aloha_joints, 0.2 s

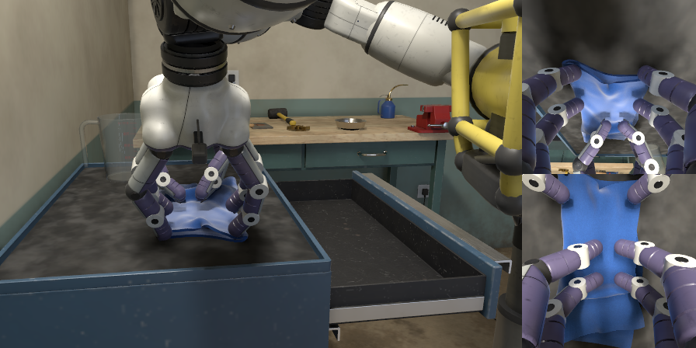R joints 115 10 -110 82 132 -64 42, 673 123 999, -11 35 -93, 95 32 1, 16, tips 30 -21 234, 29 21 234, -29 21 234, -29 -22 234. L joints 128 53 -121 117 -63 61 72, 616 252 998, 10 -35 -93, 95 30 -1, 85, tips 30 56 235, 29 -55 235, -29 -55 235, -29 55 235. Torso joints 566. Camera 404 945 1242, 16 -96 -24, -99 -16 0
[2.227, 0.921, -2.105, 2.045, -1.104, 1.056, 1.253, 0.42, 0.030, 0.056, 0.235, 0.029, -0.055, 0.235, -0.029, -0.055, 0.235, -0.029, 0.055, 0.235, 1.999, 0.168, -1.918, 1.432, 2.310, -1.112, 0.734, 0.08, 0.030, -0.021, 0.234, 0.029, 0.021, 0.234, -0.029, 0.021, 0.234, -0.029, -0.022, 0.234, 0.566]

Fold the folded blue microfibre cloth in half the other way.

[2.226, 0.923, -2.108, 2.050, -1.113, 1.049, 1.257, 0.43, 0.030, 0.056, 0.235, 0.029, -0.056, 0.235, -0.029, -0.055, 0.235, -0.029, 0.055, 0.235, 2.008, 0.170, -1.932, 1.427, 2.312, -1.128, 0.725, 0.08, 0.030, -0.021, 0.235, 0.029, 0.021, 0.235, -0.029, 0.022, 0.235, -0.029, -0.022, 0.235, 0.566]
